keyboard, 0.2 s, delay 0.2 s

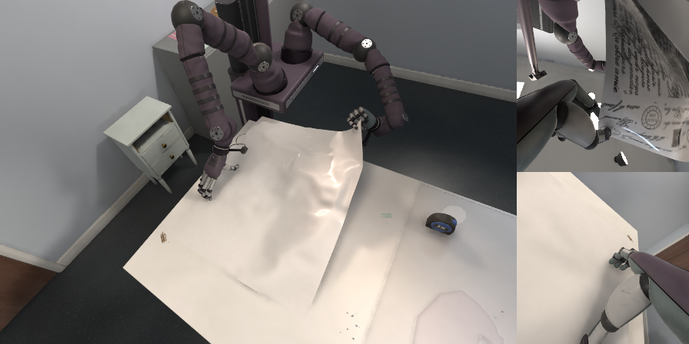R -260 859 560, -1 100 -1, -57 -1 -82, 114, tips 18 -48 121, 21 133 124, 3 134 123, -12 134 119, -31 134 100. L 273 713 667, -30 -52 -80, 77 36 -52, 0, tips 10 -35 140, 16 -43 142, 7 -38 65, -9 -36 58, -23 -35 52. Camera 1754, -11 81 57, 99 13 0

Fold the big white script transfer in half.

-
